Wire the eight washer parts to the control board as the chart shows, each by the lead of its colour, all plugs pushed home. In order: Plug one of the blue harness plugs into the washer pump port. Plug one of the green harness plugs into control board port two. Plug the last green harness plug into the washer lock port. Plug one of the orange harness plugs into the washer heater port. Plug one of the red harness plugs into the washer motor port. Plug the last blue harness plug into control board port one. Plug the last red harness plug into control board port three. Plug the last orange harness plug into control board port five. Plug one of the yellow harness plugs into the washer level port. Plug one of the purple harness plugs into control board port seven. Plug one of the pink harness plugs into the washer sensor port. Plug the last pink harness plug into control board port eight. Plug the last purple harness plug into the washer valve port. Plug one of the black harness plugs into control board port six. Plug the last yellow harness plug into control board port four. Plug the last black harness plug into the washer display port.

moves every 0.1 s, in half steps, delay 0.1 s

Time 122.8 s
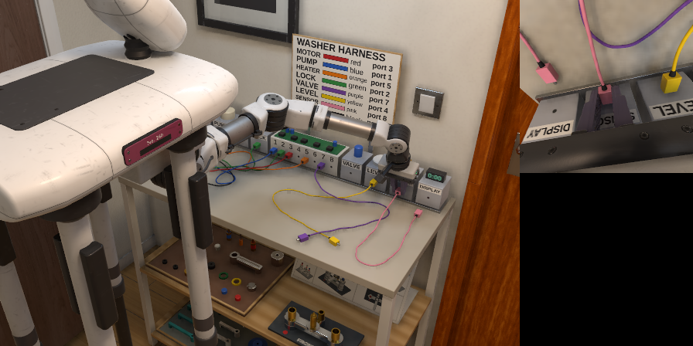C532 R607729595519594527418500557017e507658592

R511500516
hold
hold
R506500508
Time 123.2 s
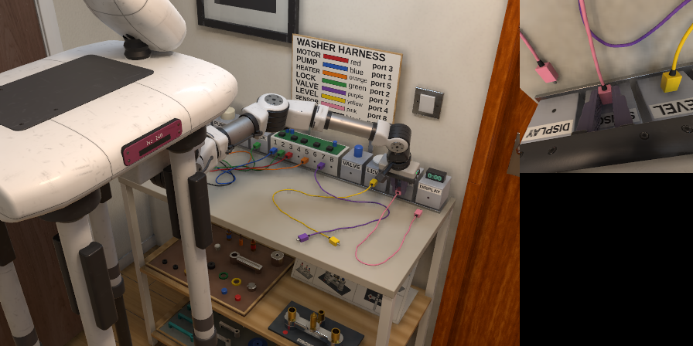C532 R607729595518595527418500557017e508658591

R501500502505500497515
R500500500503500498507
hold
hold
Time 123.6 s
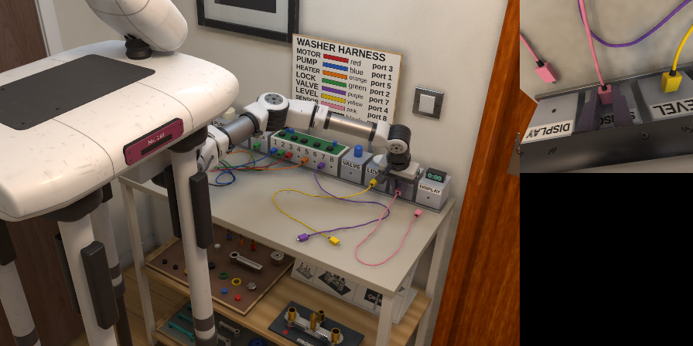C532 R607729595519594528417500556019e507658592

hold
hold
hold
R498494497
R497488495
